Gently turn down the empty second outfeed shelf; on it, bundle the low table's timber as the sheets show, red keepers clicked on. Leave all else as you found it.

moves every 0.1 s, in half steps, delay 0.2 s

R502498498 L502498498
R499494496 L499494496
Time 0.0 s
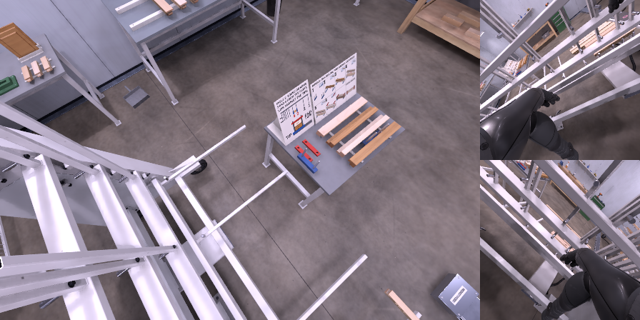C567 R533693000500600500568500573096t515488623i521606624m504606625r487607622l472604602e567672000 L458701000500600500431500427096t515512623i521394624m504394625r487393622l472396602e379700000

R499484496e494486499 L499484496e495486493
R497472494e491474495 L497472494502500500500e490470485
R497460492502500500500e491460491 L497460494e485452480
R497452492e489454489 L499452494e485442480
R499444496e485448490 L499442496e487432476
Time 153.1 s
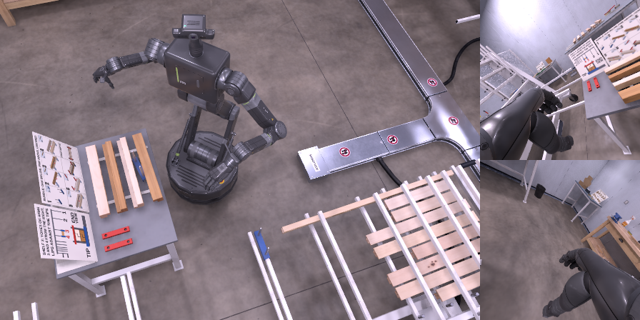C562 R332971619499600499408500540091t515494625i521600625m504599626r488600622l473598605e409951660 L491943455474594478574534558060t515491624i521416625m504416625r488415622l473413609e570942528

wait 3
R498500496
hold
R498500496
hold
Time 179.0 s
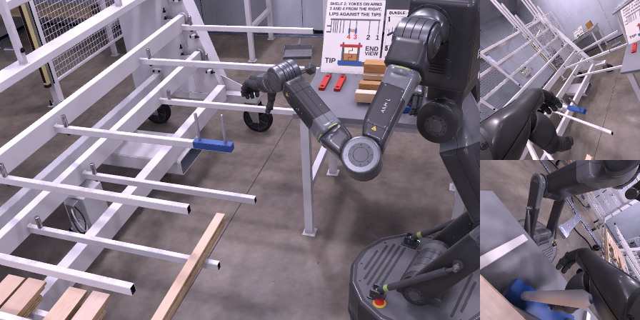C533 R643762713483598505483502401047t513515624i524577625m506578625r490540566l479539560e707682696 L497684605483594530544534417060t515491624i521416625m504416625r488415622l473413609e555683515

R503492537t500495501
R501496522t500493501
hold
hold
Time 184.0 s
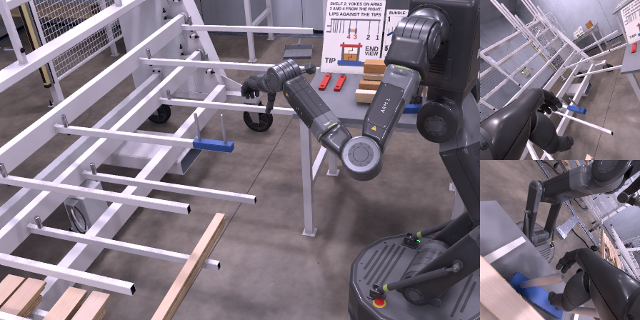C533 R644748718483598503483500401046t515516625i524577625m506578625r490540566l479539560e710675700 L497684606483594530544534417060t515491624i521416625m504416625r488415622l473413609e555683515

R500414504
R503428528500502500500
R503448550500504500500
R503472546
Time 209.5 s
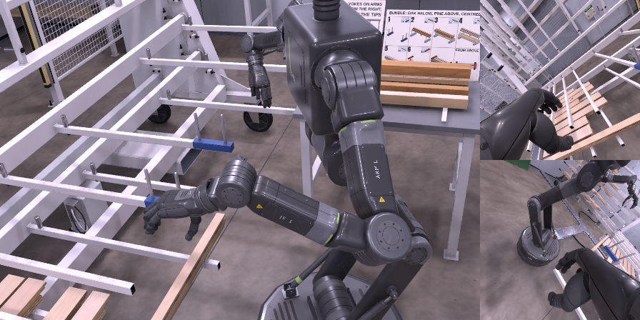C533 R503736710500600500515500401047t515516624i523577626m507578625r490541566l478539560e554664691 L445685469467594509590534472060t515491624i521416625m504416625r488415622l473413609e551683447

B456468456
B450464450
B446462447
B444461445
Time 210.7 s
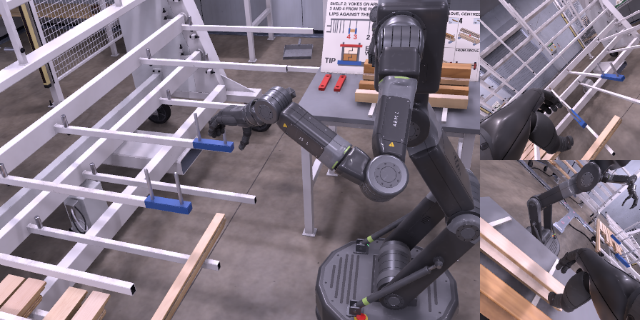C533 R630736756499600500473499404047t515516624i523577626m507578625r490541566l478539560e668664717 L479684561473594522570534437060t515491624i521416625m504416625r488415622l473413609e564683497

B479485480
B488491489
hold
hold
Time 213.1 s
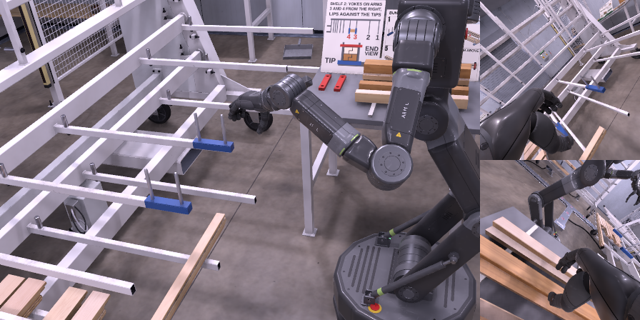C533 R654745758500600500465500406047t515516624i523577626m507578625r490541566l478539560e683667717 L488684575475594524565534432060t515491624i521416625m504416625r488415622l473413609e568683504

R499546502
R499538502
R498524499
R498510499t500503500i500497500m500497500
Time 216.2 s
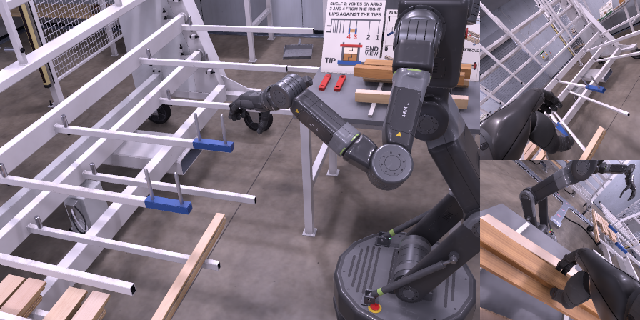C533 R644737759500600500456500410028t515525624i524567626m506568625r490542556l478542551e682667718 L488684575475594524565534432060t515491624i521416625m504416625r488415622l473413609e568683504

R380436497500534500500e480504515
R376442496499536502500e474504519
R375446495499538502500
R368452490500540500500
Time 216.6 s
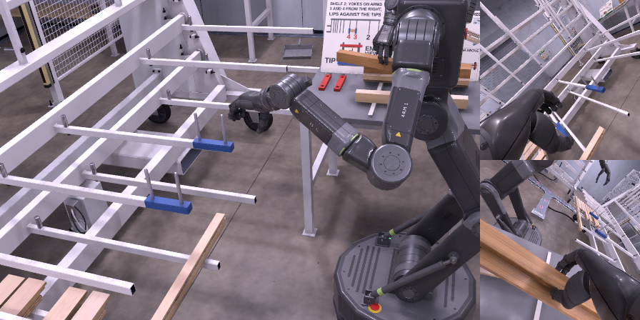C533 R621725759501600500437500422028t515525624i524567626m506568625r490542556l478542551e679667721 L488684576475594524565534432060t515491624i521416625m504416625r488415622l473413609e568683504

R365456486500542500500
R363460483502544501500
R364460484501546503500
R368460481501548503500
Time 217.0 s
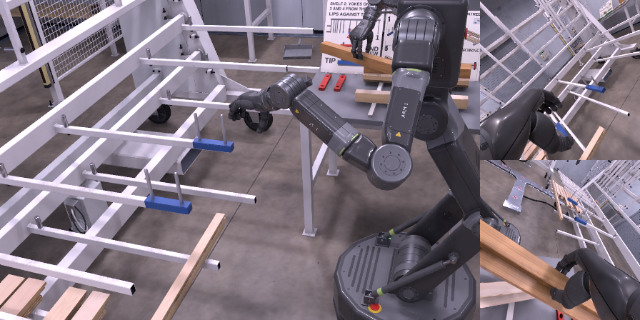C533 R598718757501600499420500439028t515525624i524567626m506568625r490542556l478542551e673668724 L488684575475594524565534432060t515491624i521416625m504416625r488415622l473413609e568683504

R371462478501550503500e453490529
R372466472502552501500e449490529
R376470467502554501500
R385474462501554503500
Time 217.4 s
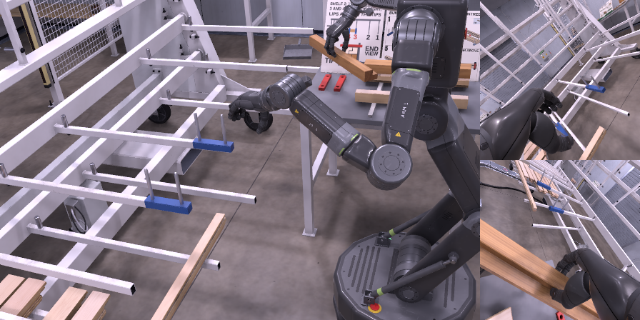C533 R570711753501600499404501472028t515525624i524567626m506568625r490542556l478542551e662667731 L488684575475594524565534432060t515491624i521416625m504416625r488415622l473413609e568683504

R396476458501554503500
R407478453501554503500t502531488r500501500
R418480449502554501500
R430482446502554501500
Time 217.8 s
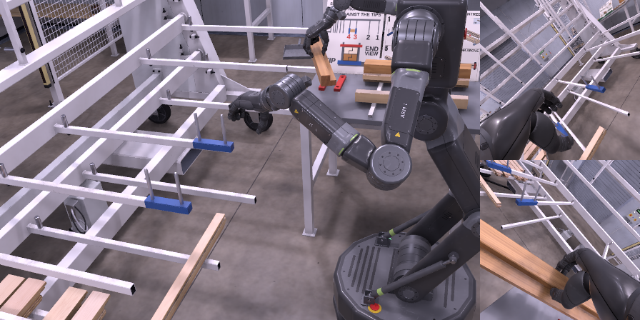C533 R550708746501600499400501507028t515525624i524567626m506568625r490542556l478542551e649670734 L488684575475594524565534432060t515491624i521416625m504416625r488415622l473413609e568683504

R440484444502554501500e422556468
R453486441502554501500e425554463
R465488438502554501500
R478490437500554500500
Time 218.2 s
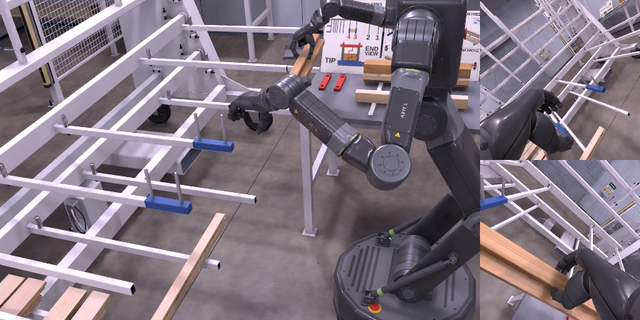C533 R539706736501600500408501538028t514525624i524567626m506568625r490543556l478542551e638678730 L488684575475594524565534432060t515491624i521416625m504416625r488415622l473413609e568683504

R489492438500552500500
R497492446500542500500
R501490459500532500500
R502492477500520500500
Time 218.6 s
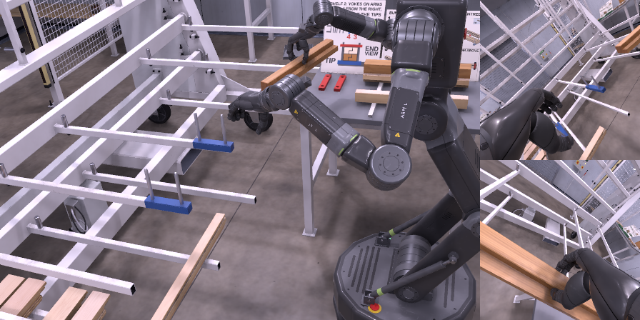C533 R534705725500600500427500568028t514525624i524567626m506568625r490543556l478542551e625687722 L488685575475594524565534432060t515491624i521416625m504416625r488415622l473413609e568683504

R501494489
R502496496
hold
hold
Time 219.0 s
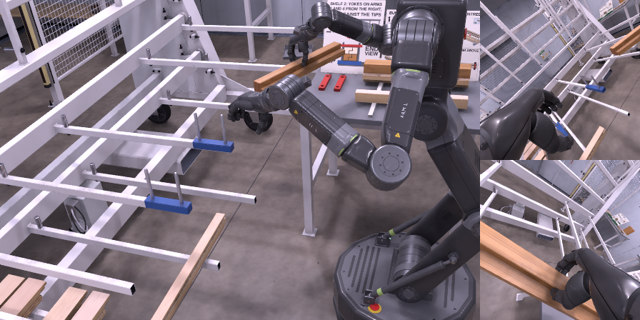C533 R534704720500600500436500577028t514525624i524567626m506568625r490543556l478542551e620690718 L488685575475594524565534432060t515491624i521416625m504416625r488415622l473413609e568683504

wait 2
R504494500
Rt504532488i498482494
hold
R502494501
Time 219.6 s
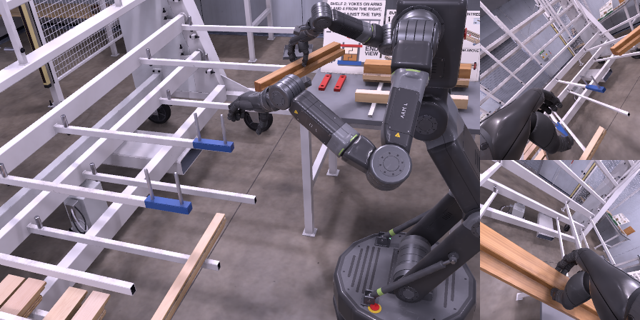C533 R534704720500600500436500577028t514525624i524567626m506568625r490543556l478542551e620690718 L488685575475594524565534432060t515491624i521416625m504416625r488415622l473413609e568683504

hold
hold
B502502503
Rm500486495 B508507510
B517514521
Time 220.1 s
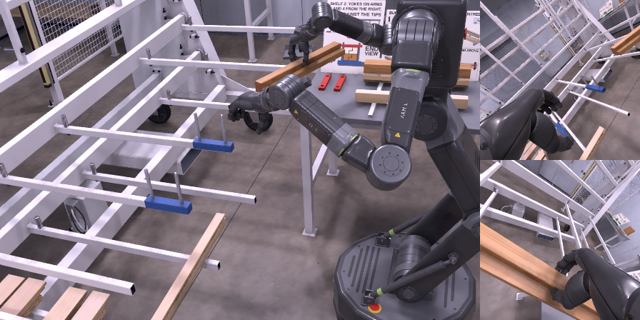C533 R534704720500600500435500576028t514525624i524567626m506568625r490543556l478542551e620690718 L488684575475594524565534432060t515491624i521416625m504416625r488415622l473413609e568683503

B527522532
B535529542
B542535551
Rt505532488i497482494 B547540558
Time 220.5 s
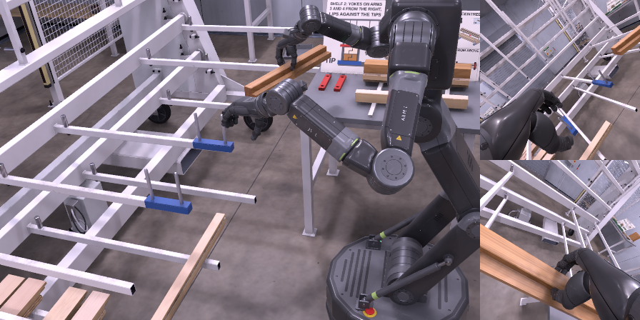C533 R514704708499600500429500571028t514525624i524567626m506568625r490543556l478542551e598690713 L480684560473594521570534438060t515491624i521416625m504416625r488415622l473413609e565683495

B549543562
B551545564
B551546564
B550544562
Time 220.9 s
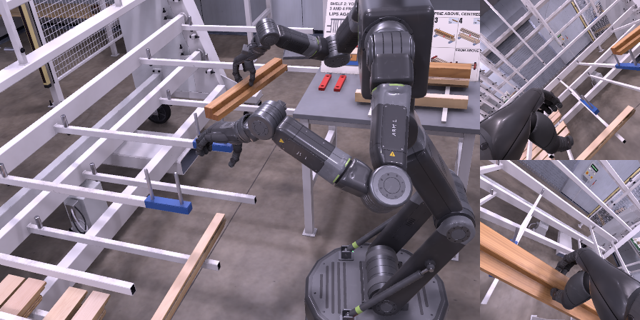C533 R478704683500600500419500559028t514525624i523567626m506568625r490543556l478542551e567690703 L466685531471594517579534449060t515491624i521416625m504416625r488415622l473413609e562683483

B545540557
B541536552
B535530544
B527523533
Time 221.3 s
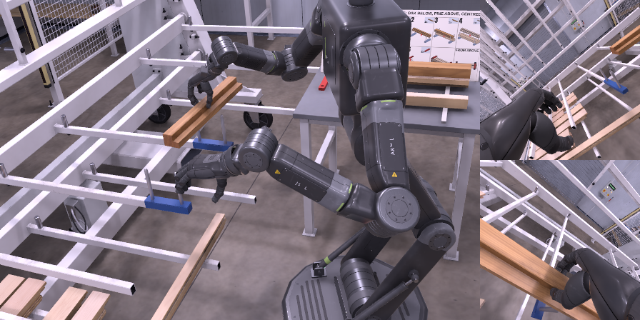C533 R442704646500600500410500544028t515525624i523567626m506568625r490543556l478542551e526690682 L458685495468594512587534464060t515491624i521416625m504416625r488415622l473413609e561683464

B519516523
B510508511
hold
hold
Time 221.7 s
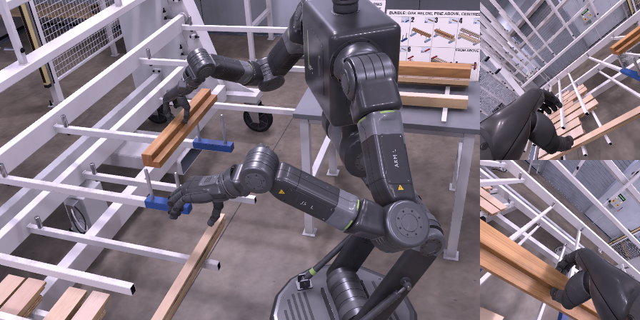C533 R428704625500600500407500536028t515525624i523567626m506568625r490543556l478542551e505690667 L456685476467594509590534472060t515491624i521416625m504416625r488415622l473413609e562683453

hold
hold
hold
hold
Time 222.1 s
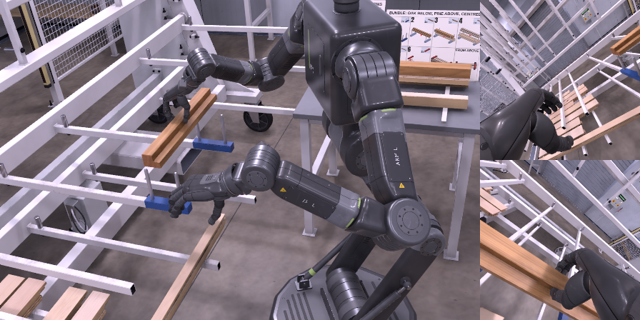C533 R428704627500600500407500536028t515525624i523567626m506568625r490543556l478542551e504690666 L457684477467594509590534472060t515491624i521416625m504416625r488415622l473413609e562683453

hold
hold
R503524493498500499500
R503558484495500497500
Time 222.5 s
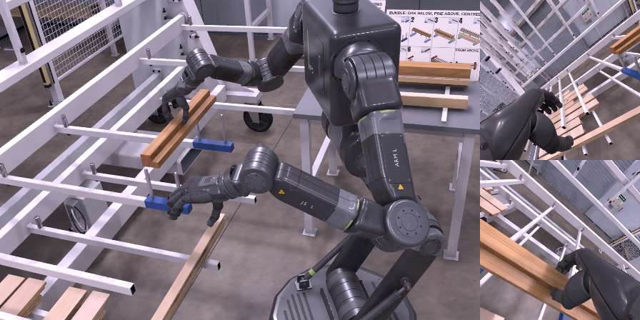C533 R427704626500600500407500536028t515525624i523567626m506568625r490543556l478542551e503690666 L456685476467594509590534472060t515491624i521416625m504416625r488415622l473413609e562683453

R503592484
R502602492
R503608499
R504600502
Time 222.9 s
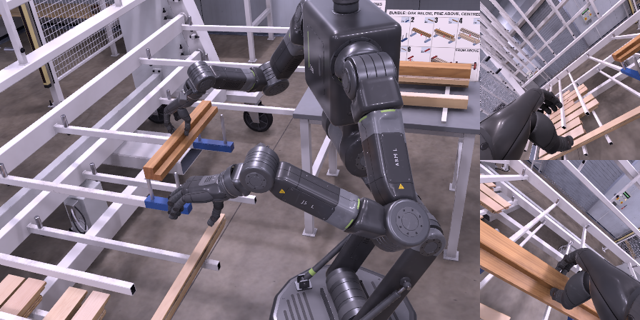C533 R428720623501600498407502536028t515525624i523567626m506568625r490543556l478542551e509694664 L457685476467594509590534472060t515491624i521416625m504416625r488415622l473413609e562683453

R502564501
R502528501
hold
Re497496505
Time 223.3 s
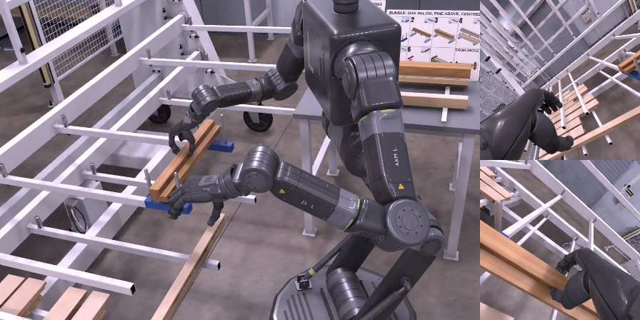C533 R428734623501600498407502536028t515525624i523567626m506568625r490543556l478542551e514697663 L457685477467594509590534472060t515491624i521416625m504416625r488415622l473413609e562683453

hold
hold
hold
R495510506501502498500
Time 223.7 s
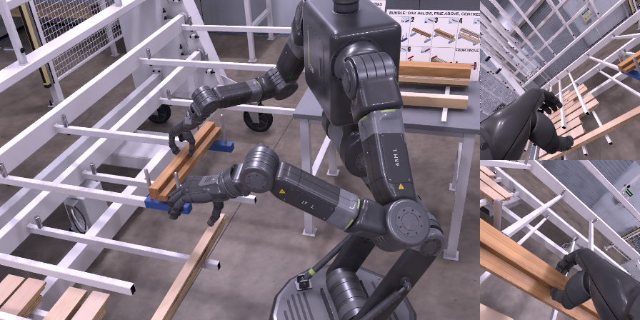C533 R428735624501600498407502536028t515525624i523567626m506568625r490543556l478542551e514697663 L457685476467594509590534472060t515491624i521416625m504416625r488415622l473413609e562683453

R490524511
R485530513
R482524509
R481514507498500499500
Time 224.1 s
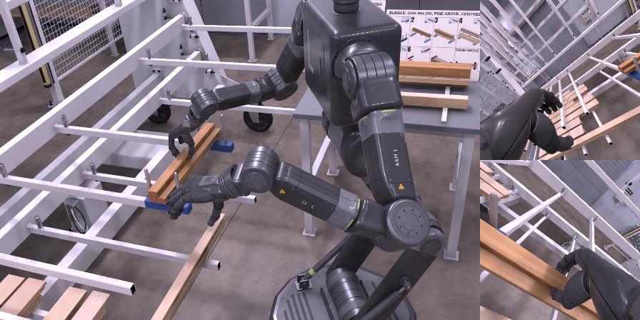C533 R427738625502600498407502537028t515525624i523567626m506568625r490543556l478542551e514697662 L457685476467594509590534472060t515491624i521416625m504416625r488415622l473413609e562683453

R485506504
R489500504
R491502505
R491502505i498485495m500489496
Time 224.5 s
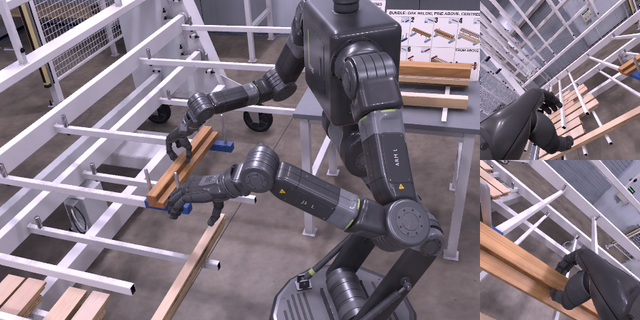C533 R424742626502600497407503537028t514523624i523565625m506566625r490543556l478542551e512697661 L457685476467594509590534472060t515491624i521416625m504416625r488415622l473413609e562683453

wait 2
R493504506t503526493i499490497m500493498
Rt501509498i500497499m500498499
Rt500499500i500501500m500501500
R494504504i500502500m500502500
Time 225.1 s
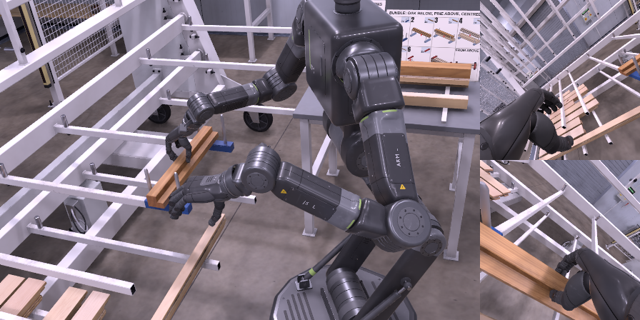C533 R424742626502600497407503536030t514520624i523564625m507565625r490543556l478542551e512697661 L457684476467594509590534472060t515491624i521416625m504416625r488415622l473413609e562683453

Rt500501500i500503500m500503500
Rt500501499i500503500m500503500
Rt501500499i500507500m500507500r500499501l500499501
Rt501498500i500510501m500509501r500499502
